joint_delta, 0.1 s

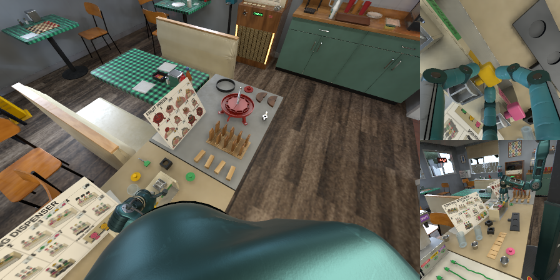R joints -40 -3 112 -37 -92 -119, 350 140 150, -1 -1 -100, -88 47 0, 31, tips 0 -26 152, 16 9 149, -23 13 152. Torso joints 839. Base. Head -25 55. Camera 95 -31 923, 52 -24 -82, -42 -91 0

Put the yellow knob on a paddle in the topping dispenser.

R500499500500500501485t500505499i499499500m505494498 B500500500
